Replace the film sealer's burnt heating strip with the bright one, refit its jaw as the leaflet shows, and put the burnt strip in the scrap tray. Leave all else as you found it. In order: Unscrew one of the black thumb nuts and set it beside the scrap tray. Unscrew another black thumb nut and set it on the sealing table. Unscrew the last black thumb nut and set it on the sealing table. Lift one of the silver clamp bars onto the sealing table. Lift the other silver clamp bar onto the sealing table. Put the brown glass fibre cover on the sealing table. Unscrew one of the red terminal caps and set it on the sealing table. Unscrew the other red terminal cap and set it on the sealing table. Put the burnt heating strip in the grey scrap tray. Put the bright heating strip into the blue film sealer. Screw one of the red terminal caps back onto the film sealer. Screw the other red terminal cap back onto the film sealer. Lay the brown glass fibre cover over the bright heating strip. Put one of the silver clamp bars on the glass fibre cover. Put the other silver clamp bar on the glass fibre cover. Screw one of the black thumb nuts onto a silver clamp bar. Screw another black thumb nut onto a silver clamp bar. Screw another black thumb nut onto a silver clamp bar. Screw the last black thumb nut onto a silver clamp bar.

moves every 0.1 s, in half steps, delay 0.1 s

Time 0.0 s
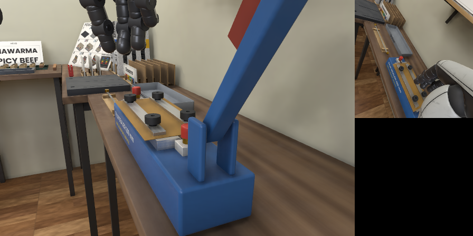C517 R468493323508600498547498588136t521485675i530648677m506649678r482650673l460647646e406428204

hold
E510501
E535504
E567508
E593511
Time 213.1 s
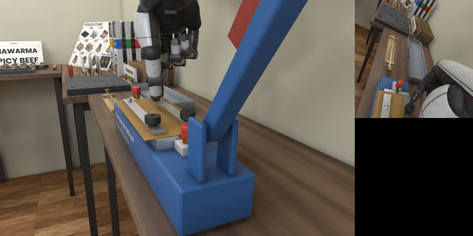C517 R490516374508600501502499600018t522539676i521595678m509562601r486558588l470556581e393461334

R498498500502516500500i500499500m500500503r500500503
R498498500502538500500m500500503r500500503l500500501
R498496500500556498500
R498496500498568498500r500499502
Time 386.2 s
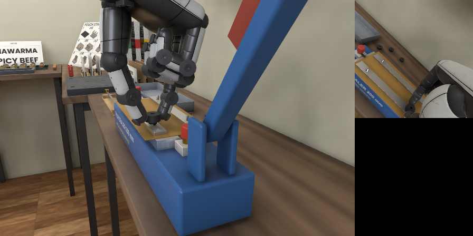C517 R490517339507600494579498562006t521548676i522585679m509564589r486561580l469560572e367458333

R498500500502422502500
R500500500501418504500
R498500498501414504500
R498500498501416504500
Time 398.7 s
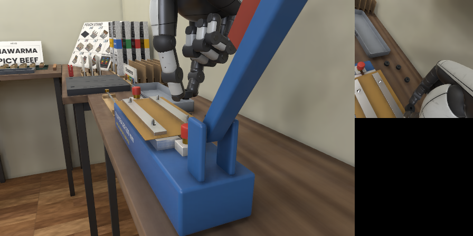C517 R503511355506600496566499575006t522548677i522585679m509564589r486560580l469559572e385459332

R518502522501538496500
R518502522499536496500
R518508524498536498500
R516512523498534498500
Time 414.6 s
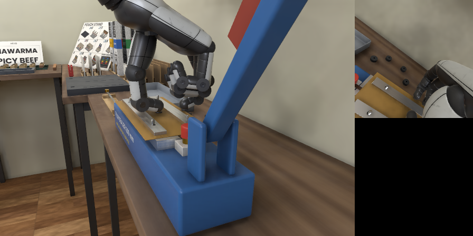C517 R497524360505600494592498540014t524541654i524592656m509561606r486557593l470555584e368458332

Rt500505500i500495500
hold
Ri501495500
Rt500502500i501495500
Rt500502500i501495500
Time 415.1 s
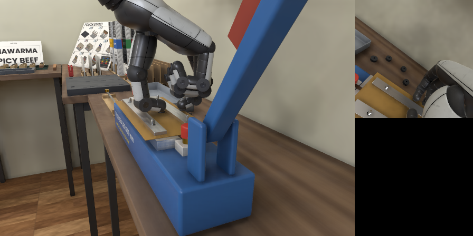C517 R497524360505600494592498540007t525546654i525587656m509561606r486557593l470555584e368458332

Rt500502500i500495500
Rt500503500i500495500
Rt500504500i500495500
Rt500500499i500499500
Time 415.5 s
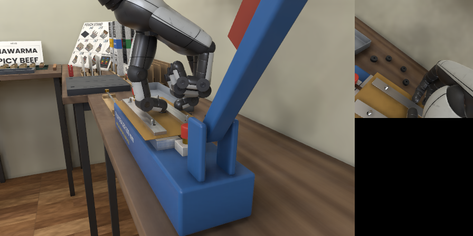C517 R497524360505600494592498540002t524548655i526582657m509561606r486557593l470555584e368458332

Rt500502498i500498498m500500497r500500498l500501498
Rt500503498i500497498m500499495r500500496l501500496
Rt501504499i501496499r500500496l501501496
R498502500i501496499m500500495r500500496l501501496
Rt500504499m500500495r500500496l500501497
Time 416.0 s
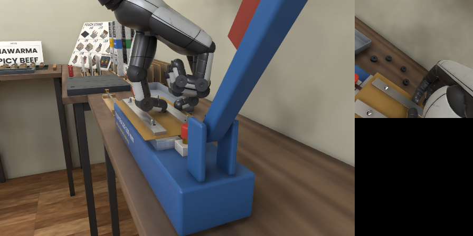C517 R497524360505600494592498540002t524548654i526582656m509561601r486557590l470556581e368458332

R498502500m500500496r500501496l500500497
Rm500500496r499501496l500501497
hold
Rm500501497r499501497l500501498
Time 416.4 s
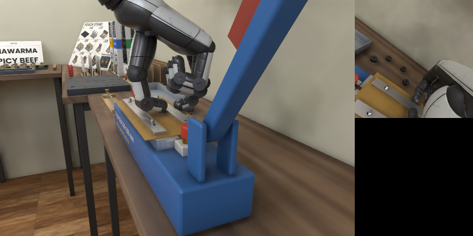C517 R497524360505600494592498540002t525548654i526582657m509561595r486558585l470557577e368458332

hold
Rm500502498r500502498
hold
R500498500
R500496500
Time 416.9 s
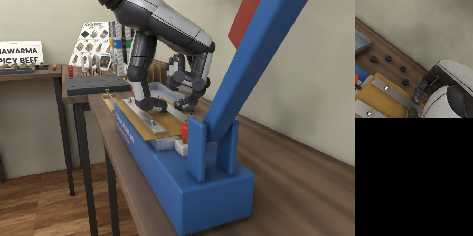C517 R497524360505600494592498540003t525548655i526582657m509563592r486560581l469558574e368458332

R500492500
R498488500
R498486500
R500488500
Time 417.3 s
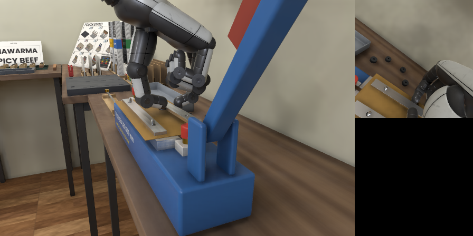C517 R497523360505600493592498540003t524548655i526581657m509563591r486560581l469558574e368458332

R500486500
R500486500
R498486500
R498490500
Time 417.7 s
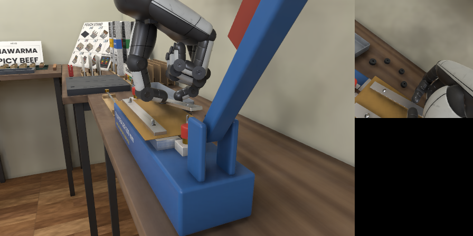C517 R497520360505600494592498540003t524548655i526581657m509563591r486560581l469558574e368458332

R500490500
hold
R500496500
hold
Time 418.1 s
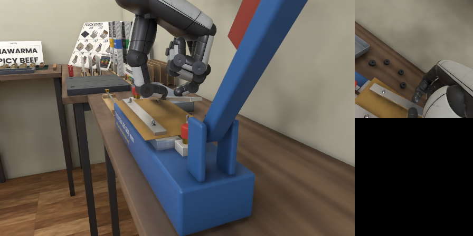C517 R497519360505600494592498540003t524548655i526581657m509563591r486560581l469558574e368458332

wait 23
Rt501504499i500496498
hold
hold
hold
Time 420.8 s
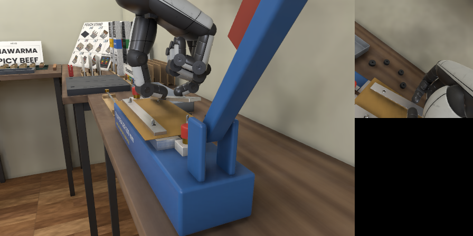C517 R497519360505600494592498540003t524548655i526581657m509563591r486560581l469558574e368458332

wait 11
Rt502506497i501494497
R498496500t502509496i502492496l500501499
R498494498i502492495m500500499r500501499
R500492498t502511495i502490495m500501498r500501498l500501499
R500492498l500500499
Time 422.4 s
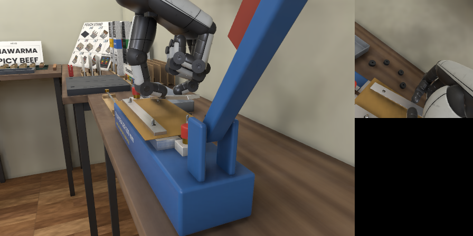C517 R497518360505600494592498540002t525548655i526581657m509563591r486560581l469559574e368458332

R498492500
R498492500
hold
hold
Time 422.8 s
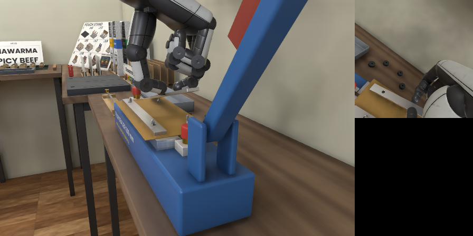C517 R497517360505600493592498540003t526548655i526581657m509564590r486560580l468559573e368458332

hold
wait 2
R498490498
R502484498
R516482501
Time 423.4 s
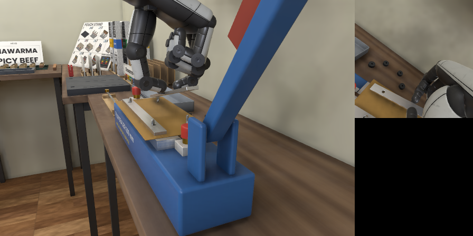C517 R497515360505600494592498540003t526548655i526581657m509564590r486560580l468559573e368458332

R533486506
R549492511
R559500511
R559510501
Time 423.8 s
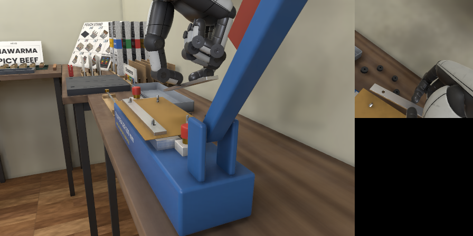C517 R505513362504600493592499540003t526548655i526581657m509564590r486560580l468559573e375458333

R553518487
R546526472
R540532461
R537534456
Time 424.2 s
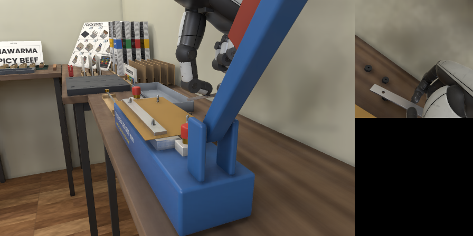C517 R517518358504600493592499540003t526548655i526581657m509564590r486560580l468559573e387459334

R539532456
R540530459500502498500
R539532463
R545530468
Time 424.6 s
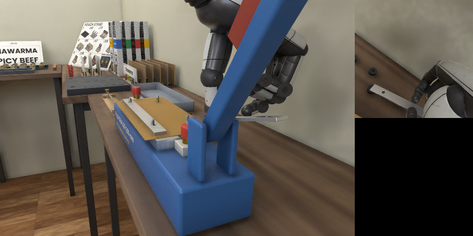C517 R526525349504600494592499540003t526548655i526581657m509564590r486560580l468559573e395461332

R551526475500500498500
R557522480
R555522486
R550520491
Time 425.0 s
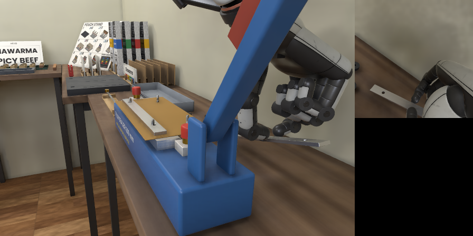C517 R537531344504600494592499540003t526548655i526581657m509564590r486560580l468559573e407465331

R540518493
R523514496
R508512499
hold
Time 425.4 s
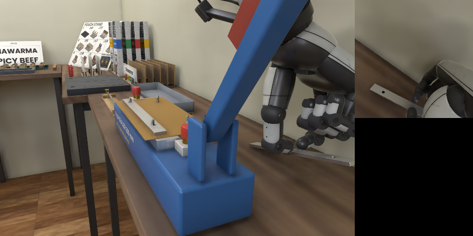C517 R545536343504600494592499540003t526548655i526581657m509564590r486560580l468559573e415470330

hold
hold
hold
Rt500510495i501492496m500500499r499501499
R498502500
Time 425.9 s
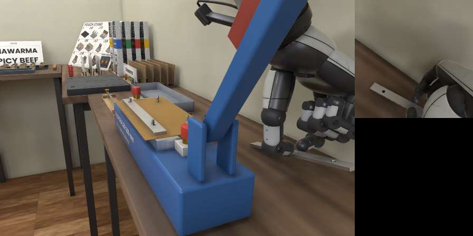C517 R545536343504600494592498540003t526548655i526580657m509564590r486560580l468559573e415470330

R498504502t500509496i501493497
R498506500
R498504500t500508496
R498506498
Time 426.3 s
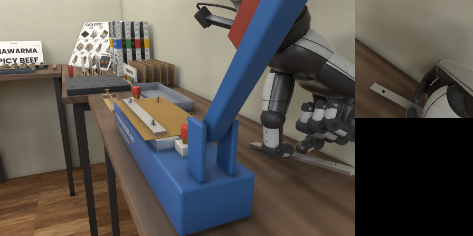C517 R545537344505600494592498540002t525549655i526581657m509564589r485561579l468559573e415470330

R498506500
R498506500t500507497
R498506500
R498506498
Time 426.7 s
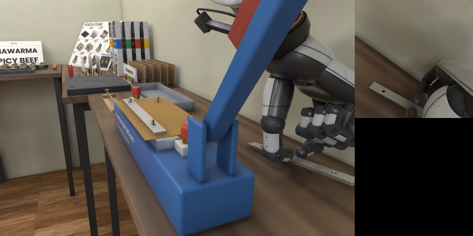C517 R545539343504600494592498540002t525549655i526581657m509564589r485561579l468559573e416470330

R498506498
R498504500
R498504500
R498502500
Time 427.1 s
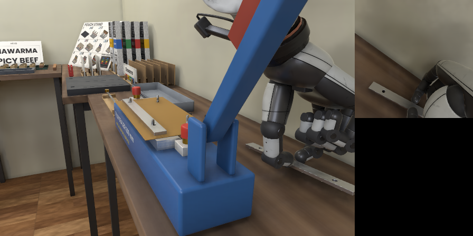C517 R545541343504600494592498540002t524549655i526580657m509564589r485561579l468559573e416470330

hold
Rt501507497i501494497
hold
hold
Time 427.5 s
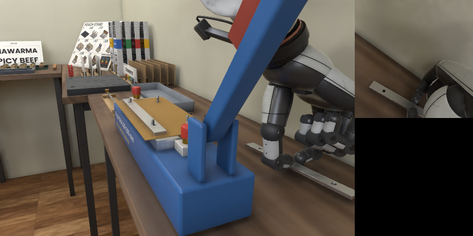C517 R545541343505600494592498540002t524549655i526580657m509564589r485561579l468559573e416470330

R498498502
R498500502
R498502500
R498502500
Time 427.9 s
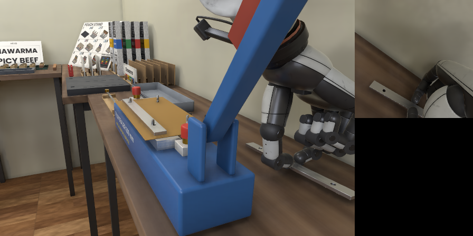C517 R545541343505600494592498540001t524550655i526580657m509564589r485561579l468559573e416470330

R498502500
hold
R498502500t500503499i500497499
R498498500t499498502i499501502m500498517r501496515l502496512
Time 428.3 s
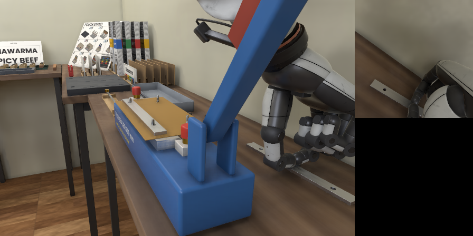C517 R545542343505600494592498540000t525555652i527575654m509564589r485561579l468559573e416470330

Rt499501502i500499502
Rt500503502r500498511
Rt500504501i500499501
Rt500500499
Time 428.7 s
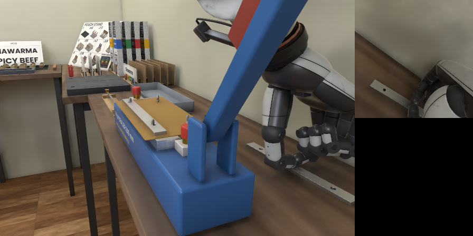C517 R545542343505600494592498540000t525556655i527574656m509562605r486557594l470555584e416470330

Rt500502498i500498499m500500499r500500499l500500499
Rt500500499i500500499
Rt500493500i499509500m499500500
Rt500486503i498516501r500500501l500500501
Rt500486502i498516501m500500501
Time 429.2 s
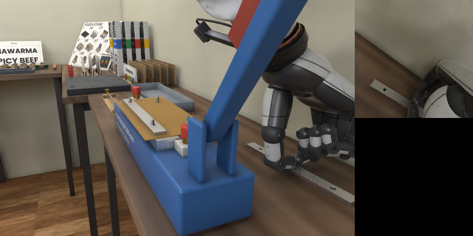C517 R545542343504600494592498540000t524552654i526579655m509562605r486557593l470555584e416470330

Rt500489502i498512501
Rt500497498i499504500
hold
Ri500499500
Rt500501500
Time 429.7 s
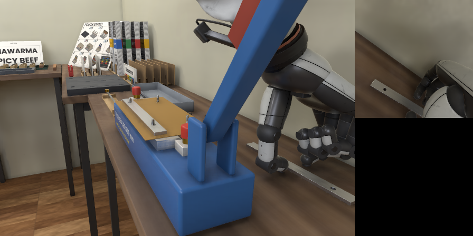C517 R545542343504600494592498540016t524540655i524593657m509562605r486557594l470555585e416470330

Ri500499500
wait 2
R500486500
R496474501
R481464505
